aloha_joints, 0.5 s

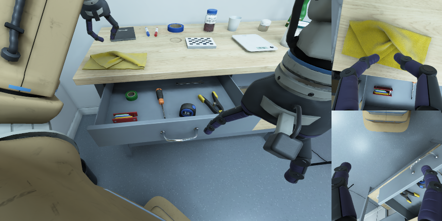R joints 139 -11 -89 87 -84 45 100, 284 12 258, 0 0 -100, 0 100 0, 126, tips 0 -74 146, 0 74 147. L joints 138 1 99 87 61 25 -41, 419 605 281, 30 31 -90, 83 -54 9, 25, tips 0 21 146, 0 -21 146. Torso joints 374. Camera 98 52 495, 53 42 -74, 62 -79 0
[2.407, 0.011, 1.734, 1.513, 1.073, 0.442, -0.713, 0.20, 0.000, 0.021, 0.146, 0.000, -0.021, 0.146, 2.427, -0.185, -1.551, 1.512, -1.466, 0.780, 1.747, 1.00, 0.000, -0.074, 0.146, 0.000, 0.074, 0.147, 0.374]

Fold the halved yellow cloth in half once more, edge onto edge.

[2.399, 0.026, 1.799, 1.540, 0.977, 0.500, -0.465, 0.19, 0.000, 0.021, 0.146, 0.000, -0.020, 0.147, 2.426, -0.184, -1.551, 1.513, -1.466, 0.779, 1.748, 1.00, 0.000, -0.074, 0.146, 0.000, 0.074, 0.147, 0.374]
